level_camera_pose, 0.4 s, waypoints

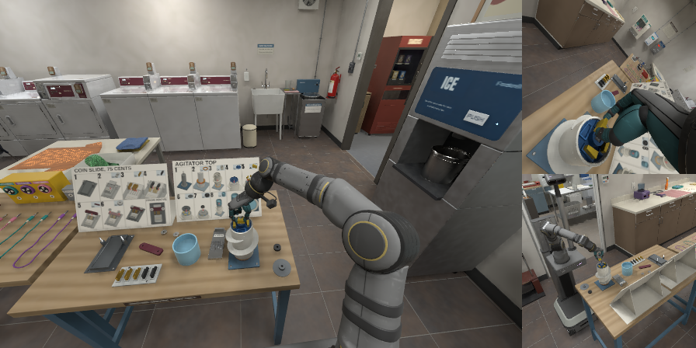R -71 482 439, 0 100 2, -100 1 -9, 8, tips 13 24 104, 13 52 105, 6 38 52. Base. Camera 718, 0 56 83, 100 0 0
R482620360500600502400501491008t500500500i500500500m500500500 B500500500

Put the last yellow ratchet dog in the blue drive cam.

R482627360500600501401501489000t501510497i502491497m500500501
